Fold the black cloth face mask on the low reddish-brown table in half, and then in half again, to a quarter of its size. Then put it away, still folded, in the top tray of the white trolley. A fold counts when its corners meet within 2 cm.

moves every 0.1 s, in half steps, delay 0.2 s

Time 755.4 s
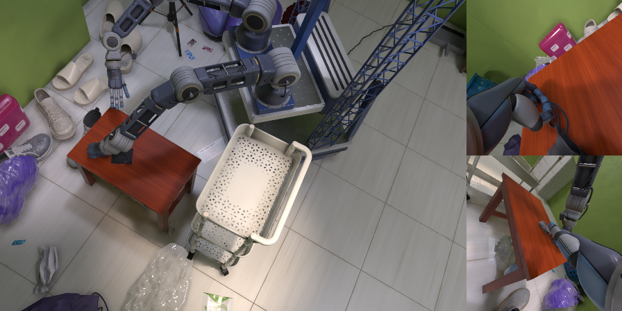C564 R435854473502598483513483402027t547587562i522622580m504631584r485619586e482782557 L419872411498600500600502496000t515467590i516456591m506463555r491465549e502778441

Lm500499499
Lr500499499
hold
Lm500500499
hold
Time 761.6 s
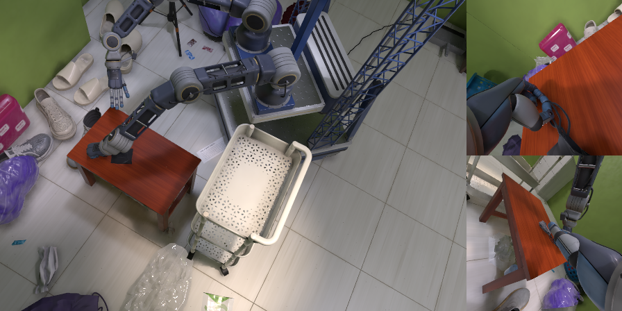C564 R435854473502598483513483402027t547587562i522622580m504631584r485619585e482782557 L419872411498600500600502496000t515466589i516456591m506462553r491463547e502779441

hold
L502498500t501491496i501509495m500500501r500501501
L501500502t500497498i500503498m500501504r500502503
L501500502498500500500t500504500i499496500m500502507r500501504
Lt499506501i498493500m500501506r500502506
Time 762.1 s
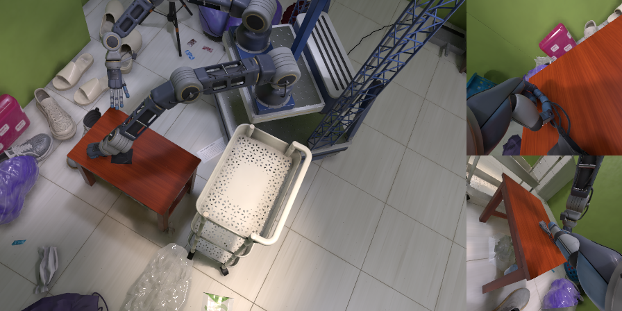C564 R435854473502598483513483402027t547587562i522622580m504631584r485619585e482782557 L419872411498600501600502496000t515466589i517456591m506462553r491464547e502779441

L503498503t500506502i499493501m499499504r500501506
L504496501t500506502m499499503
L502496500t500505502m500500502
L502496500500500498500t500504502i500500501
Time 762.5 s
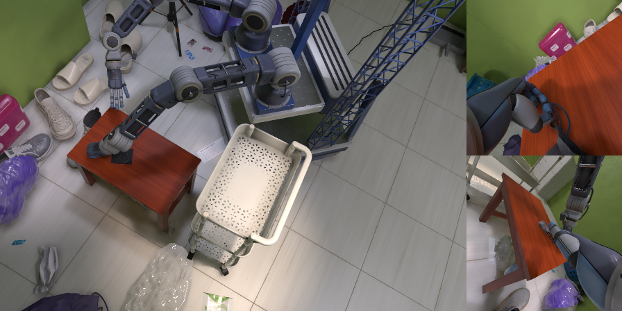C564 R435854473502598483513483402027t547587562i522622580m504631584r485619585e482782558 L419872412499600500600501496001t514470589i515450591m505463560r491466554e502778442

Li500501500
Lm500500501
Rr500499500
Rr500502497 Lt500501501
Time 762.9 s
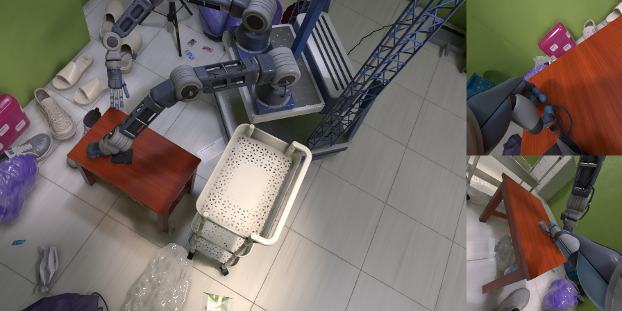C564 R435854473502598483513483402027t547587562i522622580m504631584r485619585e482782558 L419872412500600500600500496004t514473591i515449592m505463562r491466555e502778442

Lt500500501
L502496500
L502494500
L500492500500500502500
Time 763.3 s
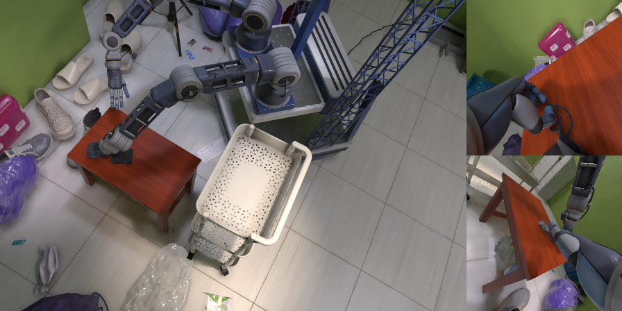C564 R435854473502598483513483402027t547587562i522622580m504631584r486619586e482782558 L419872412500600500600500496004t515473591i515449592m505463562r491466555e502778442

L500490500t500499499
L502490499
L502492499
hold
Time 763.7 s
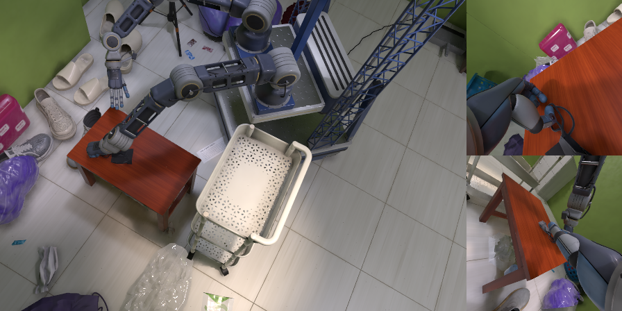C564 R435854473502598483513483402027t547587562i522622580m504631584r486619585e482782558 L419870412499600500600501496003t515473591i515449592m505463562r491466555e502776442

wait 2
L502498500t500502500i500497500
L504498501
L506496501
hold
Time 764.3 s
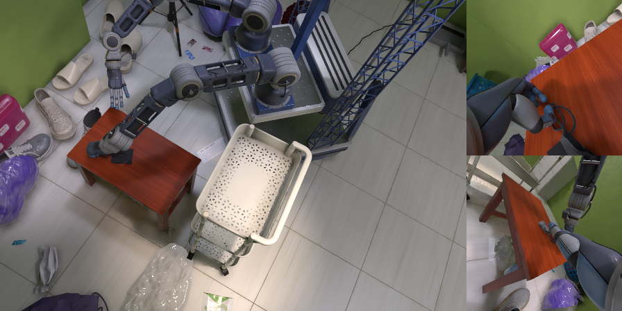C564 R435854473502598483513483402027t547587562i522622580m504631584r486619585e482782558 L420870411499600500600501496005t515473591i515448592m505463562r491466555e502776442

L504498501
L506502501502502500500
L504504501
L502504500500500500500
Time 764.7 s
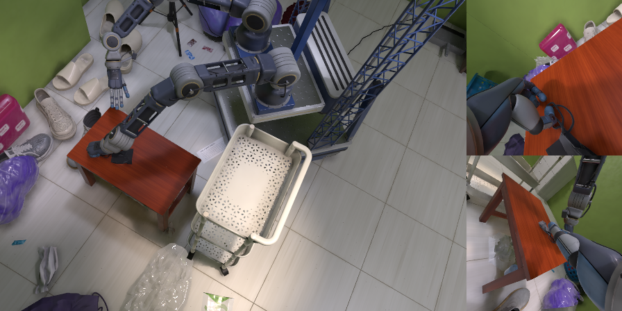C564 R435854473502598483513483402027t547587562i522622580m504631584r486619585e482782558 L420870412499600500600501496006t514474591i515447592m505463563r491466555e502775441

L500504500
hold
L502500500
Rr500499500
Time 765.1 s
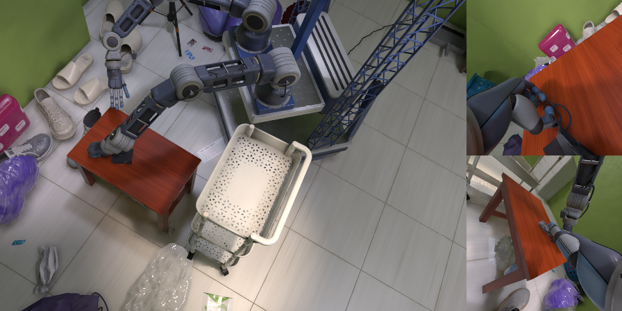C564 R435854473502598483513483402027t547587562i522622580m504631584r486619585e482782558 L421871412499600500600501496007t514474591i515447592m505463563r491466555e502776441

Rr500502497
hold
hold
L500500500
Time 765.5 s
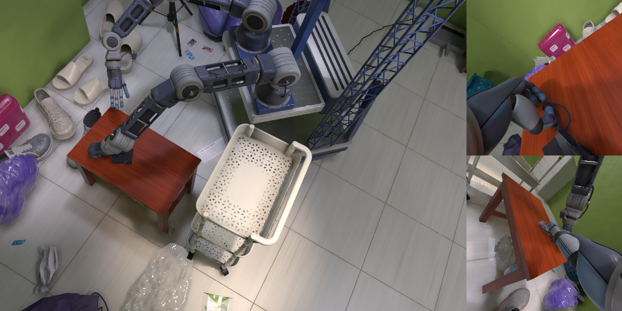C564 R435854473502598483513483402027t547587562i522622580m504631584r486619586e482782558 L421871412499600500600501496007t514474591i515447592m505463563r491466555e502776441

L500502500
L502504500
L502502500
L502502500
L502504500
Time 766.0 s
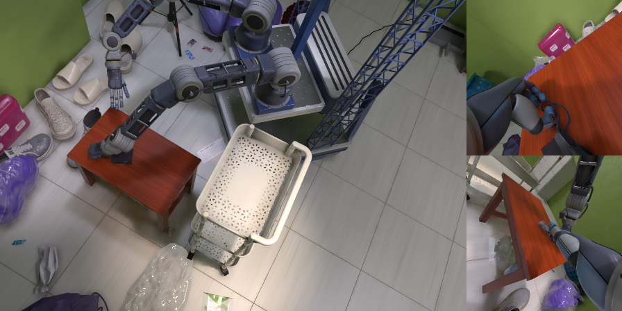C564 R435854473502598483513483402027t547587562i522622580m504631584r486619585e482782558 L421872412499600500600501495006t514474591i515447592m505463563r491466555e502777441

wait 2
L502502500t500494500i500504500
hold
Li500504500
Li500504501
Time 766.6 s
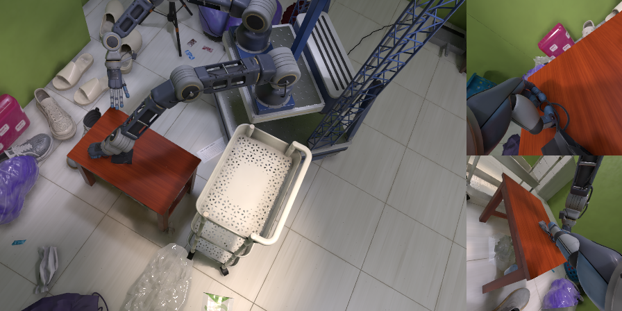C564 R435854473502598483513483402027t547587562i522622580m504631584r486619585e482782557 L421872411499600500600501496001t514471590i515449591m505463563r491466555e502777441

Li500504501
Lt500498501i500504501
Lt500497500i500504500
Lt500496500i501504500
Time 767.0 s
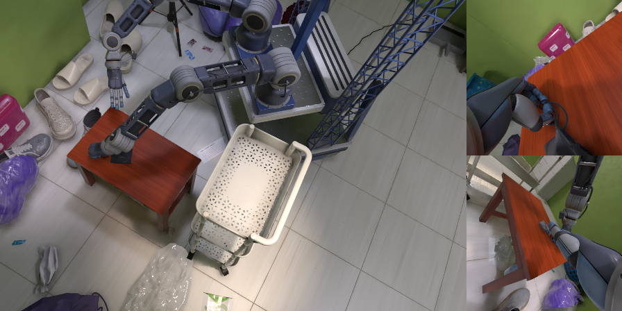C564 R435854473502598483513483402027t547587562i522622580m504631584r486619585e482782557 L420872411499600500600501496000t514468590i516454591m505463563r491466555e502777441

Lt500496500i501504500
Lt500496500i501504499
Rr500499500 Lt500500499i500505499
Rr499502497 Lt500498498i500502498
L502502500t501495497i501505497m500500497r500500498
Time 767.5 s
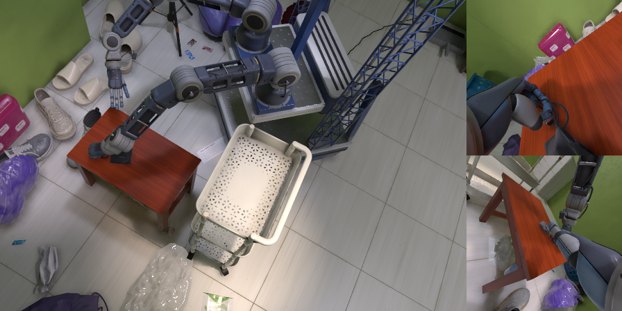C564 R435854473502598483513483402027t547587562i522622580m504631584r486619586e482782557 L420872411499600500600501496000t515466591i516457592m505463563r491466555e502777441

hold
Lr500500497
Rr500503496 Li500504498m500500497
L501502502r500500498
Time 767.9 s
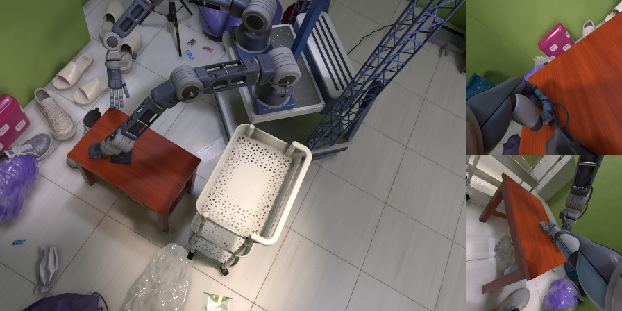C564 R435854473502598483513483402027t547587562i522622580m504631584r485619586e482782557 L420872411499600500600501496000t515467591i517457592m505463560r491466553e502777441

Lm500500497r500500498
Lm500500497r500500498
L502498500r500500498
L502496500m500500498r500499498
L502494500
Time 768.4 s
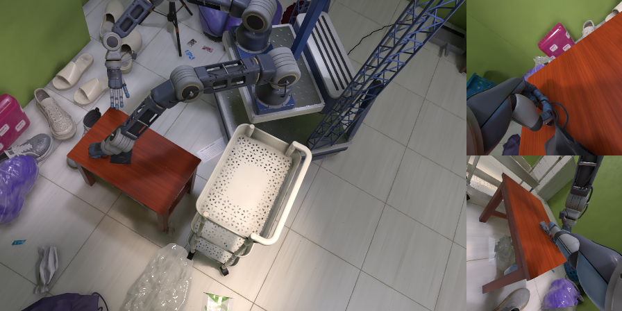C564 R435854473502598483513483402027t547587562i522622580m504631584r485619585e482782557 L421872411499600500600501496000t515467591i516457592m505463555r491466550e502777441

L501490502r500499499
L500486502r500499499
L500486500
L500484500
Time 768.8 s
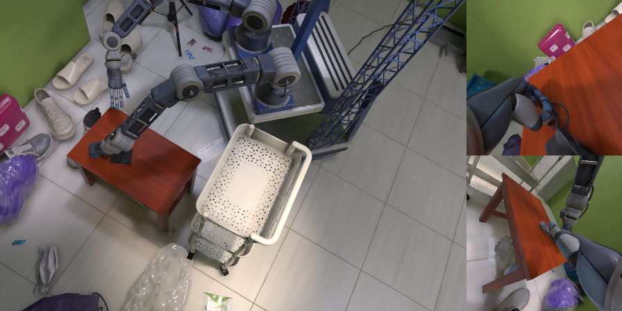C564 R435854473502598483513483402027t547587562i522622580m504631584r485619585e482782558 L421871412499600500600501495000t515467591i516457592m506463554r491465548e502776441

Rr500499500 L502482500
Rr500502497 L502482500
L500482500
L502480500
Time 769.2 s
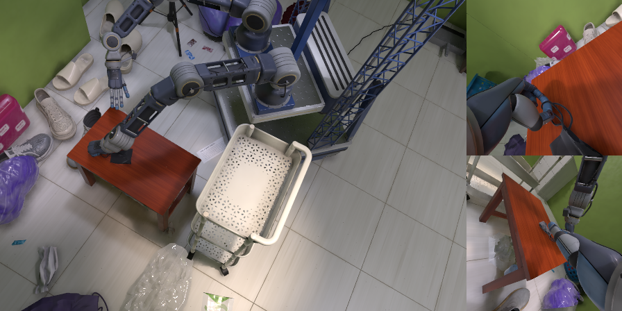C564 R435854473502598483513483402027t547587562i522622580m504631584r486618587e482781558 L421868412499600500600501496000t515467591i516457592m506463554r491464548e502773442

L504480501
L504480499
L506478499
L508476500
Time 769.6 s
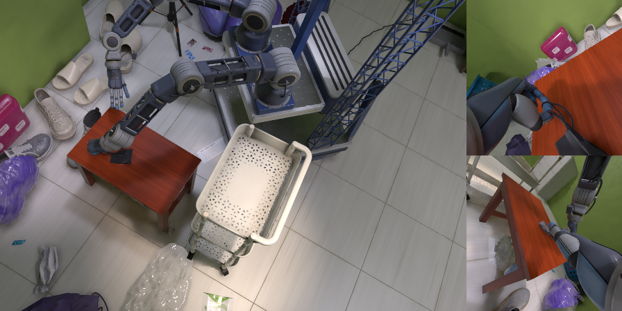C564 R435854473502598483513483402027t547587562i522622580m504631584r486619586e482782558 L421864412499600500600501496000t515467591i516457592m506463554r491464548e502769442

L508478500
L506482499
L504484499
L504490501
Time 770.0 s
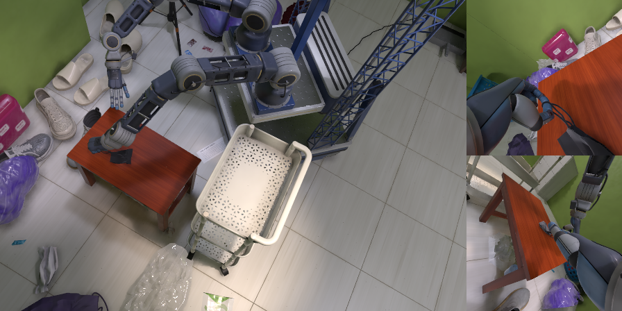C564 R435854473502598483513483402027t547587562i522622580m504631584r486619585e482782558 L422859412499600500600501496000t515467591i516457592m506463554r491464548e503764443

hold
L502496500
hold
hold
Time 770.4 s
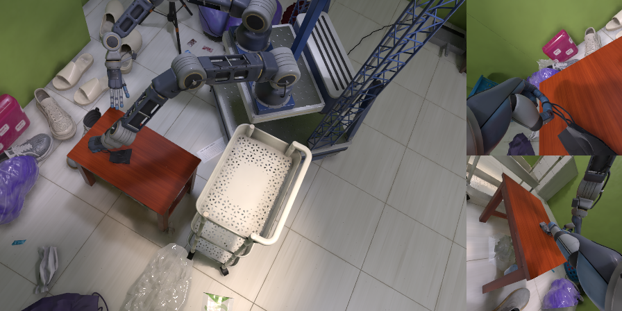C564 R435854473502598483513483402027t547587562i522622580m504631584r486619585e482782558 L423858412499600500600501496000t515467591i516457592m506463554r491464548e503763443

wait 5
L504492499
L508484500
Rr500499500 L512476501500498500500r500500501
Rr500502497 L516472500t501496498m500500501
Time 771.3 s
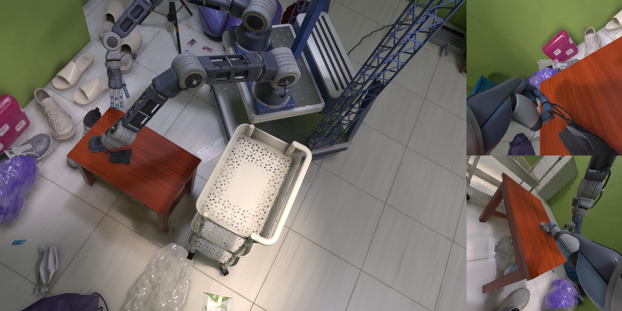C564 R435854473502598483513483402027t547587562i522622580m504631584r485619585e482782558 L423857411499600500600501496000t515467591i516457592m506463554r491464548e504761443

L516470500i501503498
L517472498
L521472499t500496498m500500501r500501501
L523470499
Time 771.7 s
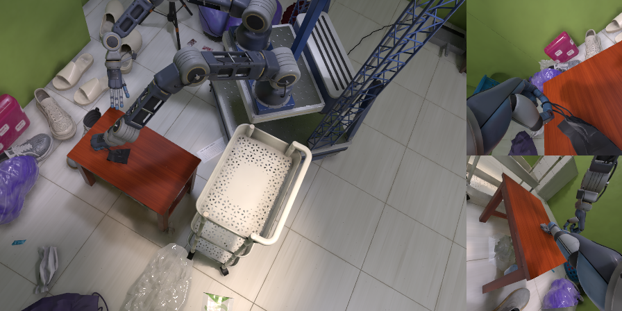C564 R435854473502598483513483402027t547587562i522622580m504631584r486619586e482782558 L427851411499600500600501496000t515467591i516457592m506463555r491464549e505754443

L527470500
L531472499
L533472498
L533474500
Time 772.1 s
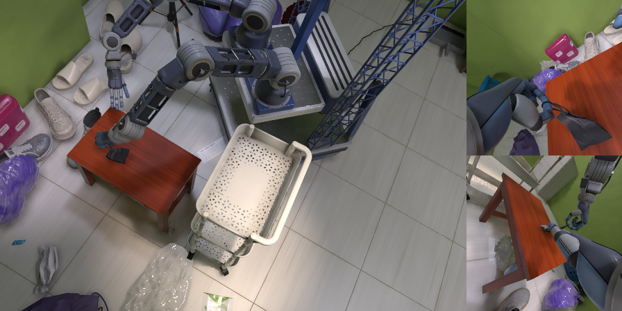C564 R435854473502598483513483402027t547587562i522622580m504631584r486619585e482782557 L432845411499600500600501496000t515467591i516457592m506463556r491465550e509746443

L533474500
L533472500
L533472500
L533472500
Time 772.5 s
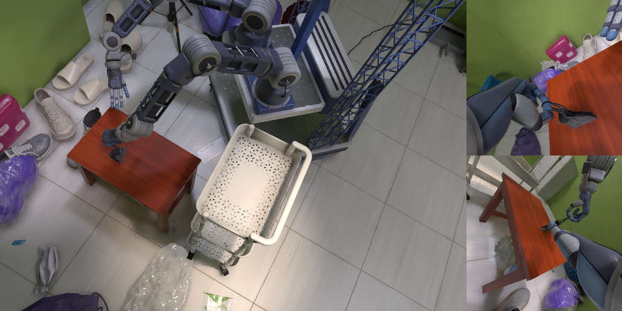C564 R435854473502598483513483402027t547587562i522622580m504631584r486619585e482782557 L440840411499600500600501496000t515467591i516457592m506463556r491465550e513738443

L533470500
L531468499
L525466500
L516464500
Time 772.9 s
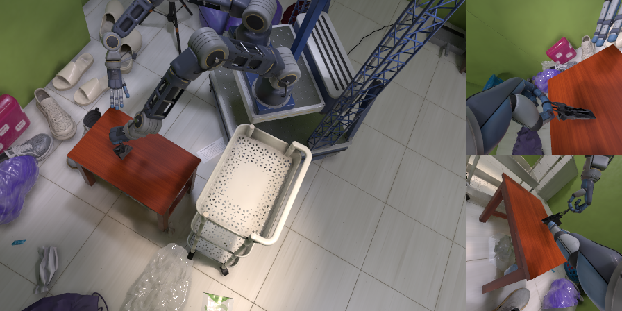C564 R435854473502598483513483402027t547587562i522622580m504631584r486619585e482782557 L446833411499600500600501496000t515467591i516457592m506463556r491465550e518730443

L510468500
L506476501
L504486501
hold
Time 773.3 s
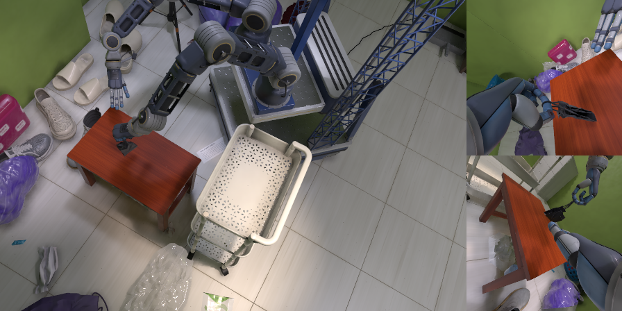C564 R435854473502598483513483402027t547587562i522622580m504631584r486619585e482782557 L449827411499600500600501496000t515467591i516457592m506463556r491465550e521725445

hold
hold
Rr500499500
Rr500502497
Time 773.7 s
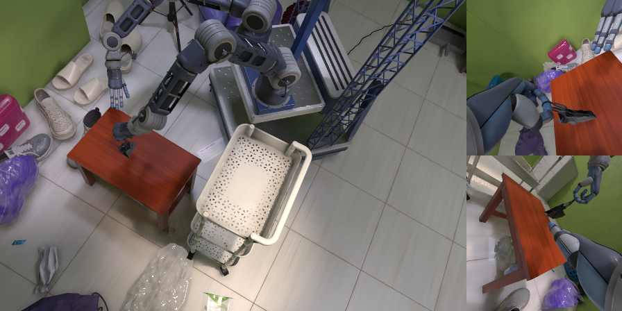C564 R435854473502598483513483402027t547587562i522622580m504631584r486619585e482782557 L449827411499600500600501496000t515467591i516457592m506463556r491465550e521725445

hold
hold
hold
hold
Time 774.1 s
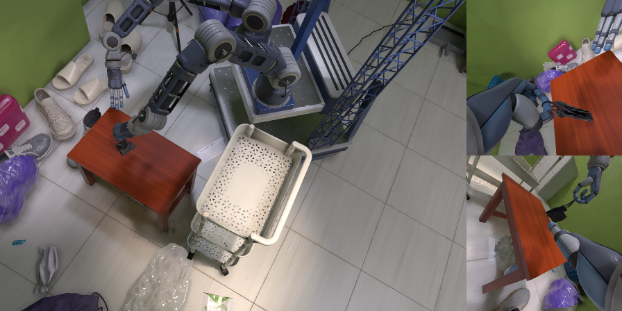C564 R435854473502598483513483402027t547587562i522622580m504631584r486619586e482782557 L449827411499600500600501496000t515467591i516457592m506463556r491465550e521725445

hold
hold
hold
hold
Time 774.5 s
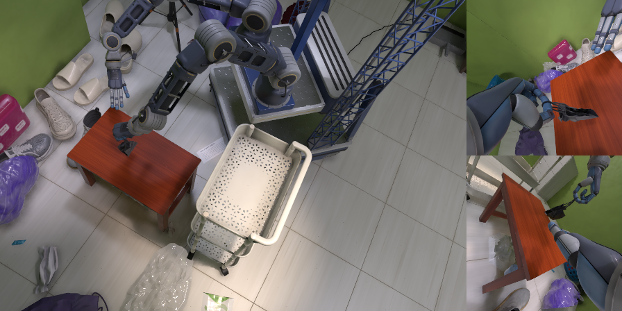C564 R435854473502598483513483402027t547587562i522622580m504631584r486619585e482782557 L449827411499600500600501496000t515467591i516457592m506463556r491465550e521725445

hold
hold
hold
hold
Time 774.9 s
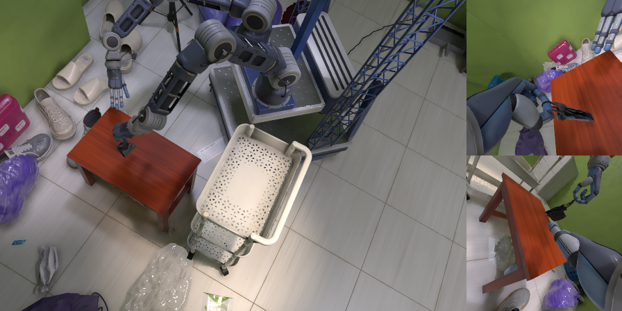C564 R435854473502598483513483402027t547587562i522622580m504631584r486619585e482782557 L449827411499600500600501496000t515467591i516457592m506463556r491465550e521725445

hold
hold
hold
hold
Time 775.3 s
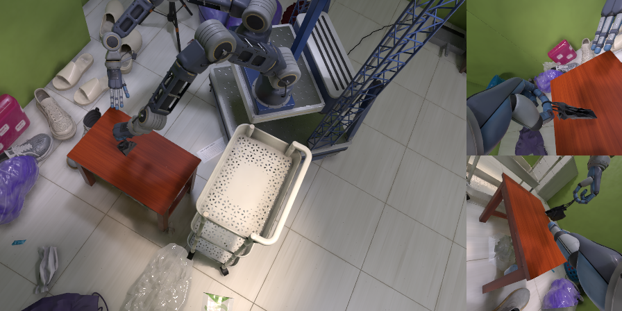C564 R435854473502598483513483402027t547587562i522622580m504631584r486619585e482782557 L449827411499600500600501496000t515467591i516457592m506463556r491465550e521725445

hold
hold
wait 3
R500492500r500499500 L500492500e501494494
R500484500r499502497e500486500 L500484500e501486494
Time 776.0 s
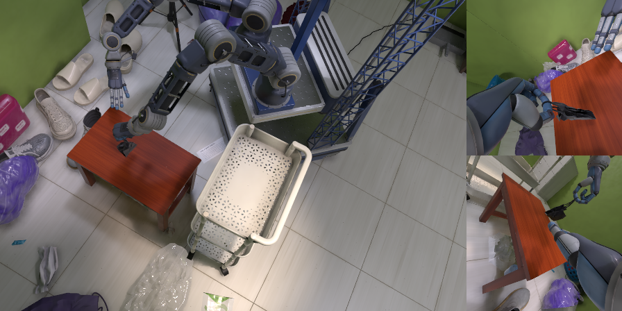C564 R435854473502598483513483402027t547587562i522622580m504631584r486619585e482782557 L449827411499600500600501496000t515467591i516457592m506463556r491465550e521725445

R502474500e500478500 L502474500e500476498
R502466500e500470500 L501466502e500468500
R502458500e500460500 L502456500e500462500
R500450500r500503496e500454500 L502450500e501458502
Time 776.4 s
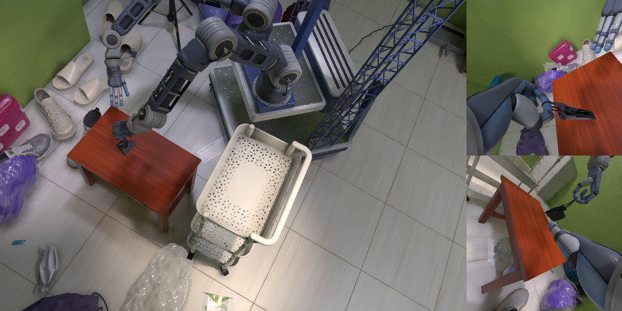C564 R435849473502598483513483402027t547587562i522622580m504631584r485619586e482777558 L449821411499600500600501496000t515467591i516457592m506463556r491465550e521720444

R500448500e500456500 L500450500e501458504
R502454500e500460500 L500456500e500460502
R502456500e500460500 L502456500e500460500
R500460500e500462498 L502460500e500462500
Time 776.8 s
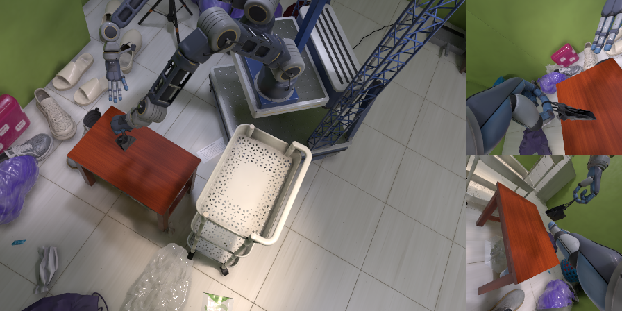C564 R435839473502598483513483402027t547587562i522622580m504631584r485619585e482767558 L449811411499600500600501496000t515467591i516457592m506463556r491465550e522710445

R500462500e499464498 L502462500e498464500
R502460500e500464498 L502460500e498462500
R502456500e500460500 L500456500e500460500
R502458500e500462498 L500458500e498462500
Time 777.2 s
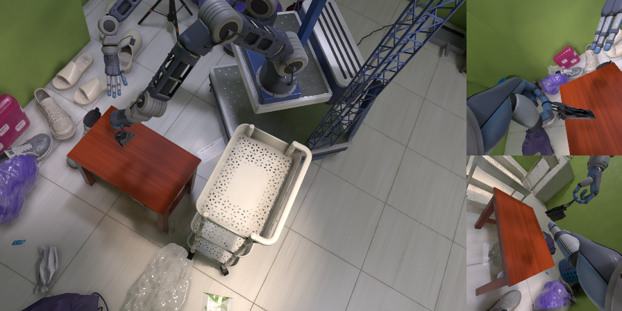C564 R435830473502598483513483402027t547587562i522622580m504631584r485619585e482758558 L449802411499600500600501496000t515467591i516457592m506463556r491465550e522701445

R500458500r500499500e500460498 L502456500e500460500
R500458500r500502497e500462498 L502458500e500460500
R502460500e500464498 L502460500e498462500
R502458500e500462500 L502460500e498462500
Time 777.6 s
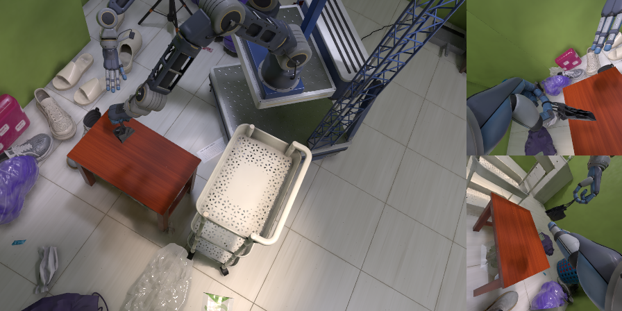C564 R435821473502598483513483402027t547587562i522622580m504631584r486618587e482749558 L449793411499600500600501496000t515467591i516457592m506463556r491465550e522692445

R502458500e500462498 L502460500e498462500
R500458500e499460498 L500458500e498462500
R500458500e499460498 L500458500e498460500
R502456500e500458498 L502454500e500458500
